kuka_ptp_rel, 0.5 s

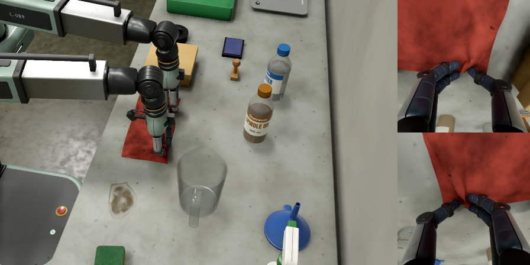R joints -10 90 165 0 -83 -80, 656 -61 20, 12 2 -99, 0 100 2, 14, tips 0 -16 145, 12 15 147, -12 15 147. L joints -5 90 155 2 -83 -85, 652 108 20, 12 -4 -99, 0 100 -4, 14, tips 0 16 145, 12 -15 147, -12 -15 147. Torso joints 653. Camera 824 -842 991, -6 66 -75, 99 16 6

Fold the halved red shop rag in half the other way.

R: PTP_REL {A1 -0.97, A2 0.16, A3 -9.9, A4 0.79, A5 -0.13, A6 0.98}
R: GRIP(14.2)
L: PTP_REL {A1 -0.28, A2 0.10, A3 -3.7, A4 -0.04, A5 -0.09, A6 0.28}
L: GRIP(15.0)
